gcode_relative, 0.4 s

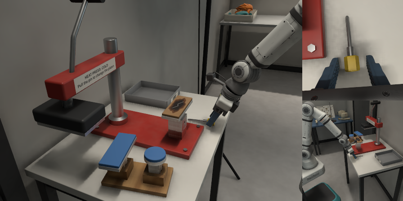R 421 -282 25, 37 -22 -90, -42 -91 5, 46. Camera 615 509 506, 3 -89 -45, -100 -2 -3

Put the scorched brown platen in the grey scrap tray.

G91 G1 X11.8 Y3.7 Z42.9 A0.6 B-1.2 C12.3 S45.6
